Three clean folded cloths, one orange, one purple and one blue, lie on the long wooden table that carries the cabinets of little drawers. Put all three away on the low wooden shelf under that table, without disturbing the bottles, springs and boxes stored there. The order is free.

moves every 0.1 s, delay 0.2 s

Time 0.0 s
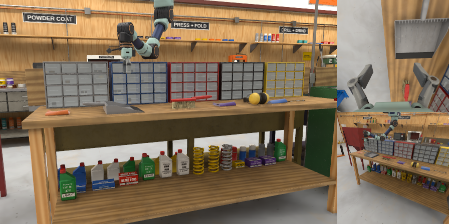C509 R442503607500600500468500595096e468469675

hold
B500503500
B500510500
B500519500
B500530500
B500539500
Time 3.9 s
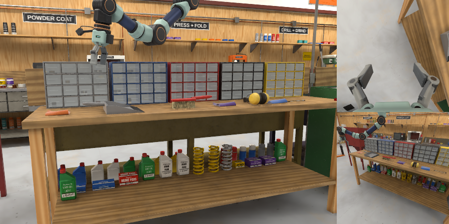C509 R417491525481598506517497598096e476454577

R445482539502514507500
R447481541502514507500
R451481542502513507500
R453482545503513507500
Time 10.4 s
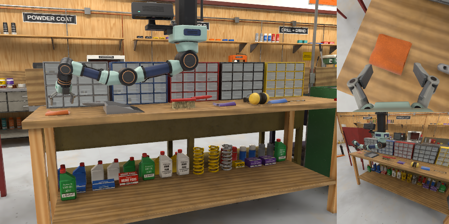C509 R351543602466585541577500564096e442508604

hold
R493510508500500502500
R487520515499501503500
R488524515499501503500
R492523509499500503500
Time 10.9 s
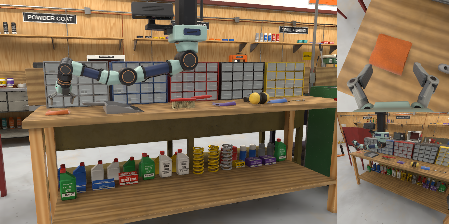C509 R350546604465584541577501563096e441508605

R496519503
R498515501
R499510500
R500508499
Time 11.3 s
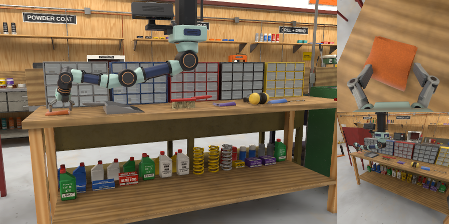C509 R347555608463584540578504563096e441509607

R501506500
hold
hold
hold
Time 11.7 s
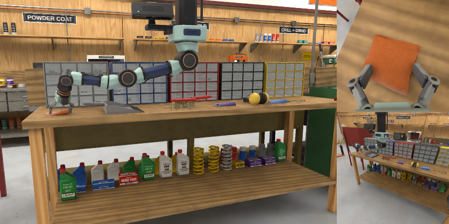C509 R346557607462584540578505563096e442510607

hold
R502505500500500500500
hold
R502505500500500499494
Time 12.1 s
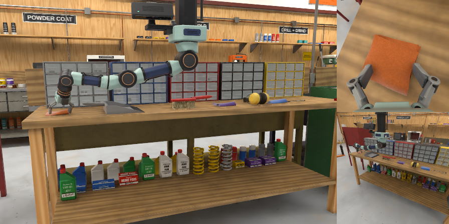C509 R346557607462583540578506563096e442511607

R502504500
R501503500500500500490
R501504500500500500490
R500505500500500500490
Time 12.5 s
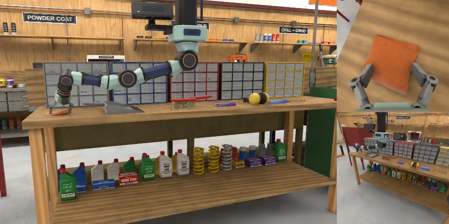C509 R346556607462583540578506563087e442510607

R500504500500500500490
R500504500500500500490
R500504500499500500490
R500504500499500500490
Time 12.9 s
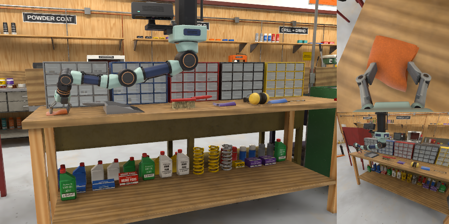C509 R346555606461583540578506562073e441509607

R500503501499500501490
R501503501499500501490
R501504500499500501490
R500504500499500501490
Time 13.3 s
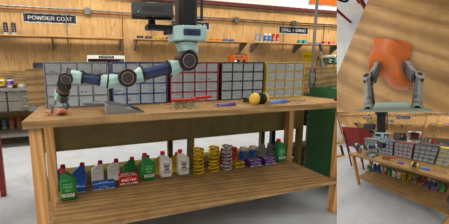C509 R345554606460583538578509562059e442510607

R500504500499500501490
R500504500499500501490
R501504501499500500490
R501504501500500499490
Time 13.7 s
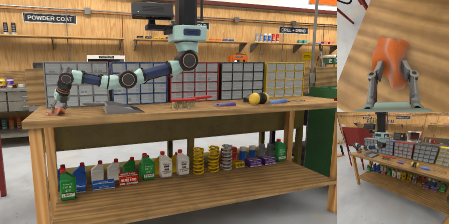C509 R344553605458583537577512562043e442512607

R501505501501500499490
R501505501501500499490
R502505501500500499490
R503506502500500498490
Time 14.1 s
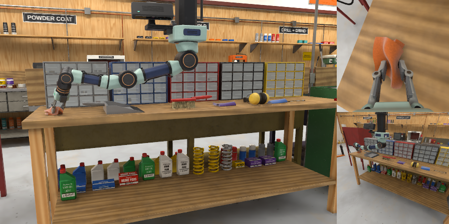C509 R344553605457583536577513562025e442511607

R503506502500500498490
R503506501500500499490
R503506501501500499491
R503506501501500498492
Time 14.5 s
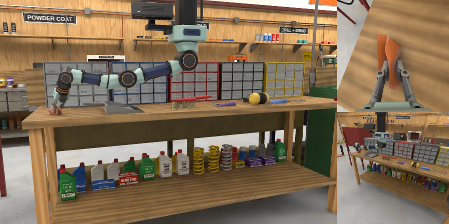C509 R344553605457583536577513562016e442511607

R503507501500500498493
R503507501500500499493
R503507501500500499493
R503507501
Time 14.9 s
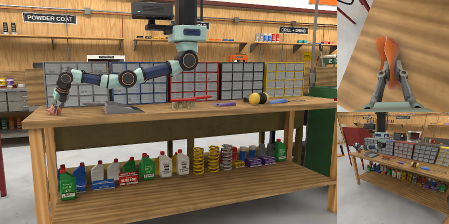C509 R344553605457583536577513563013e442511607

R503504501
R499490496499500501500
R493472489498499504500
R487452483498498507500
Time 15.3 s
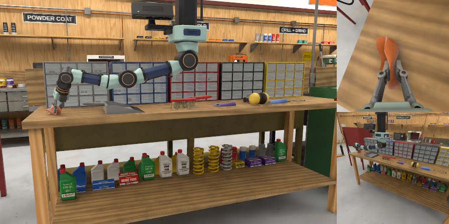C509 R344551605457583536577513562012e442510607

R486443482498498508500
R488450485497498508500
R492464489498499506500
R495481495
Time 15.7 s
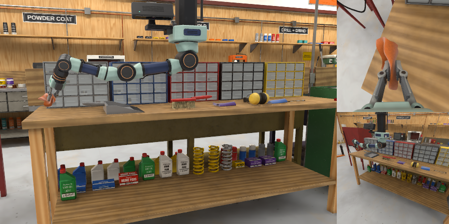C509 R338529597446578531573525564012e440500604

hold
R499500500500499501500
R500500500
hold
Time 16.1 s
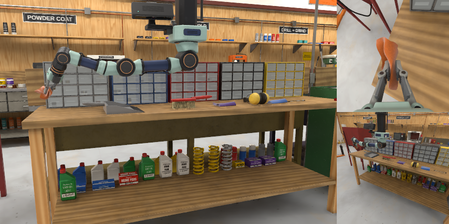C509 R337526597445578531572526564012e440496603

hold
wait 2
B500502500
B500510499
B499522497
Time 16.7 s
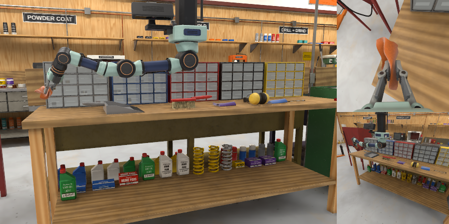C509 R337526597445577531572526564012e440497603

B499534496
B499545495
B499553494
B499559493
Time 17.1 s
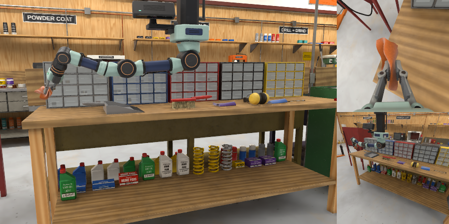C509 R341526586445577531573526563012e444497592

B499565492
B498567492
B498568492
B499565492
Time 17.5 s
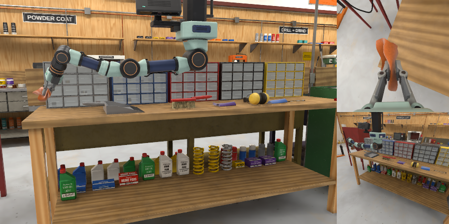C509 R348526568445577532574526562012e452497568

B499561492
B499556493
B499546495
B499536496
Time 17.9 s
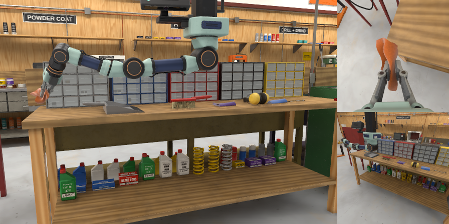C509 R357526544446577534576526560012e460497545

B499526497
B499515498
hold
hold
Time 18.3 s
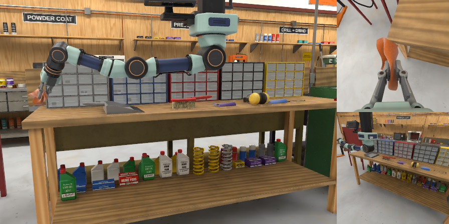C509 R360526534447577534576526559012e463497534

hold
hold
hold
hold
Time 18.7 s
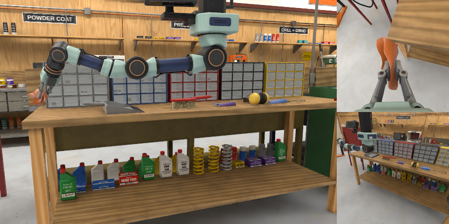C509 R360526535447577534576526559012e463497535

hold
R500503500e500503500
R500509500e500509500
R500516500e500516500
R500521500e500521500
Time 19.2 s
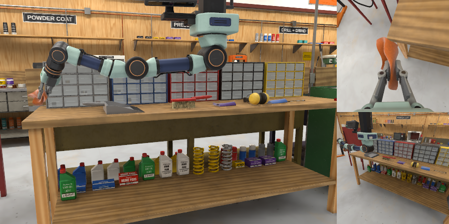C509 R360528535447577534576526559012e463499535

R500525500e500524500
R500523500e500522500
R500519500e500519500
R499514500e500516500
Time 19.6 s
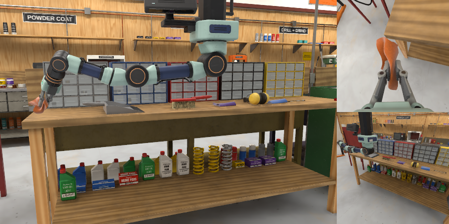C509 R360538535447577534576526559012e463508535

R500519500e499520500
R500520500e500520500
R500519500e500519500
R500516500e499518499
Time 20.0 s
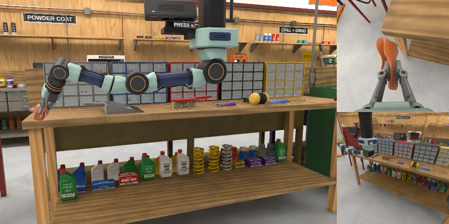C509 R360545535447577534576526559012e463516535

R500519500e500520500
R500519500e499519500
R500520500e500520500
R500517500e500519499
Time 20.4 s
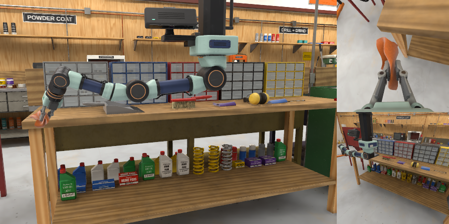C509 R360554535447577534576526559012e463524535

R500517500e500518500
R500516500e499517499
R500512500e499514500
Re499508499
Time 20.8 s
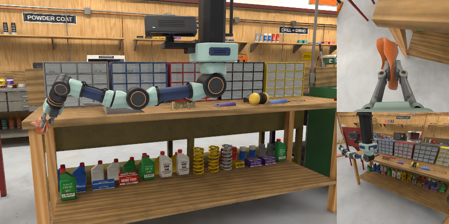C509 R360560535447577534576526559012e463531535

hold
hold
hold
hold
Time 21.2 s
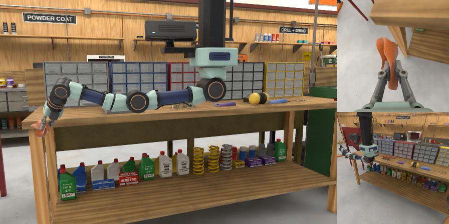C509 R360561535447577534576526559012e463533535

R506516504500502498500
R512531509499503496500
R520545514499505494500
R527552517499506493500
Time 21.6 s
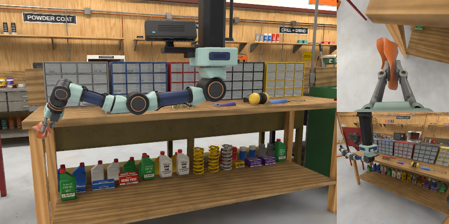C509 R363568536450579535578524558012e464539535

R533556520499507492500
R537554521499507492500
R540554521499507491500
R542550518499506491500
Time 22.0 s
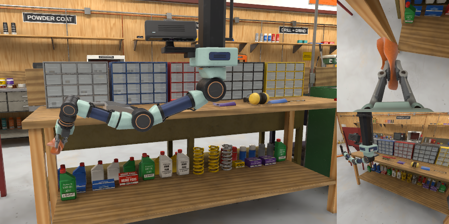C509 R376590544461584537585517550011e470561540

R544547517499506491500
R546544517499507492500
R547541517499507492500
R545535515499506492500
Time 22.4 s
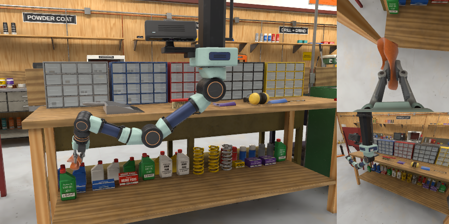C509 R394610551474589538590508542011e481579544

R536526511499504493500
R526517507499503495500
R513508504
hold
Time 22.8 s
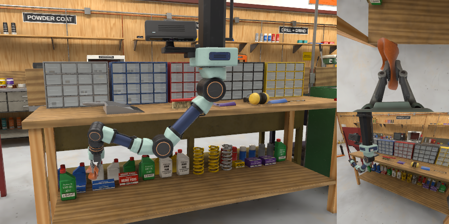C509 R410621556484591538593501536011e491590548

hold
hold
hold
hold
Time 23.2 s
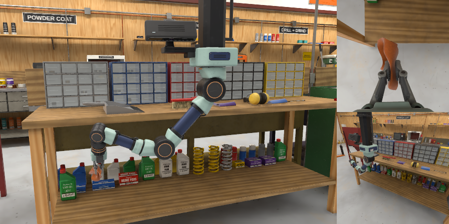C509 R411622557485591538593500536011e492590548

R503510513
R508521528501498500500
R514532543501497500500
R519536549502496501500
R524538552502496501500
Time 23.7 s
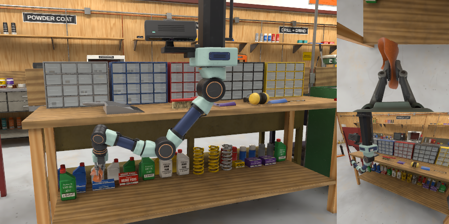C509 R413628565485591538593500538011e497595553

R530539552502496501500
R534539552502495500500
R537539552501494500500
R537536549501494500500
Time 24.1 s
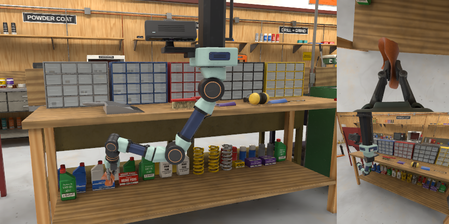C509 R424644587482590539590500543011e512603561

R539536548501494500500
R540534546501494501500
R542533546500493501500
R545532548500493501500
